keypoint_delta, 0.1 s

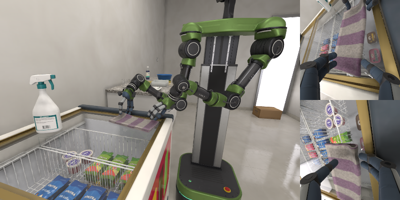R -150 291 796, -18 91 -37, 40 41 82, 51, tips 0 -38 145, 12 29 146, -12 33 146. L 21 287 712, -71 65 -26, 29 61 74, 58, tips 0 36 145, 12 -40 147, -12 -39 147. Camera 1163, 0 25 97, 100 -1 0

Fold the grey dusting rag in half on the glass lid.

R501500504497496490507506509t500500500i500518500m500508500 L501502503504507508496493491t500513501i500501500m500500500
